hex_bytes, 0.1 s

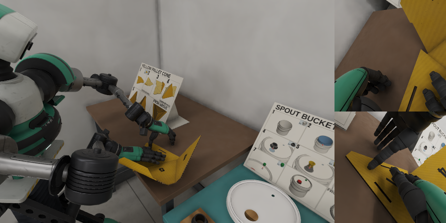R -133 593 637, 23 97 6, 95 -24 22, 28, tips 56 104 74, 27 140 101, 4 154 102, -18 145 97, -40 122 85. L -48 557 739, -5 99 15, -97 -1 -25, 89, tips 16 6 124, 21 -98 125, 4 -97 125, -12 -98 122, -28 -98 105. Base. Camera 1392, -2 46 89, 100 4 0

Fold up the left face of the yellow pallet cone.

84B7B27EC800800800B568008008008008008008008008008008008008008008007F47F67A07F68178033C47BE7FD7F480084C80080085580080085080080083381A800800800
